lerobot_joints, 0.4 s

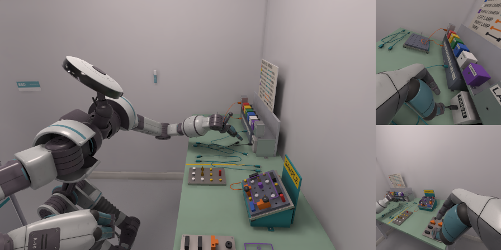R joints 118 118 -68 110 149 -73 -5, 397 -534 407, -6 70 -71, 97 21 13, 13, tips 22 34 153, 23 81 155, 8 54 93. L joints 54 51 -16 109 12 -95 139, 780 543 94, 75 1 -66, 22 -95 23, 12, tips 21 -35 153, 23 -81 155, 9 -54 93. Torso joints 391. Base. Camera 653 -847 786, -15 91 -40, 99 14 -4
{"right_j1.pos": 118.3, "right_j2.pos": 117.5, "right_j3.pos": -68.3, "right_j4.pos": 110.3, "right_j5.pos": 148.6, "right_j6.pos": -73.0, "right_j7.pos": -4.6, "right_grip.pos": 11, "right_thumb_x.pos": 21.6, "right_thumb_y.pos": 34.5, "right_thumb_z.pos": 153.3, "right_index_x.pos": 23.3, "right_index_y.pos": 81.4, "right_index_z.pos": 154.7, "right_middle_x.pos": 8.5, "right_middle_y.pos": 54.3, "right_middle_z.pos": 92.9, "left_j1.pos": 54.4, "left_j2.pos": 51.1, "left_j3.pos": -15.5, "left_j4.pos": 108.6, "left_j5.pos": 11.9, "left_j6.pos": -95.2, "left_j7.pos": 138.9, "left_grip.pos": 10, "left_thumb_x.pos": 21.0, "left_thumb_y.pos": -35.2, "left_thumb_z.pos": 152.7, "left_index_x.pos": 23.1, "left_index_y.pos": -81.0, "left_index_z.pos": 154.7, "left_middle_x.pos": 8.9, "left_middle_y.pos": -54.4, "left_middle_z.pos": 92.8, "t1.pos": 391.4, "forward.pos": 0.0, "left.pos": 0.0, "turn_left.pos": 0.0}

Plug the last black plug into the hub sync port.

{"right_j1.pos": 118.3, "right_j2.pos": 117.6, "right_j3.pos": -68.3, "right_j4.pos": 110.3, "right_j5.pos": 148.6, "right_j6.pos": -73.0, "right_j7.pos": -4.6, "right_grip.pos": 11, "right_thumb_x.pos": 21.7, "right_thumb_y.pos": 34.4, "right_thumb_z.pos": 153.3, "right_index_x.pos": 23.2, "right_index_y.pos": 81.5, "right_index_z.pos": 154.7, "right_middle_x.pos": 8.4, "right_middle_y.pos": 54.4, "right_middle_z.pos": 92.8, "left_j1.pos": 59.7, "left_j2.pos": 48.8, "left_j3.pos": -18.7, "left_j4.pos": 105.2, "left_j5.pos": 8.7, "left_j6.pos": -112.2, "left_j7.pos": 140.8, "left_grip.pos": 10, "left_thumb_x.pos": 21.1, "left_thumb_y.pos": -34.9, "left_thumb_z.pos": 152.8, "left_index_x.pos": 22.3, "left_index_y.pos": -81.0, "left_index_z.pos": 154.7, "left_middle_x.pos": 8.9, "left_middle_y.pos": -54.5, "left_middle_z.pos": 92.4, "t1.pos": 391.3, "forward.pos": 0.0, "left.pos": 0.0, "turn_left.pos": 0.0}
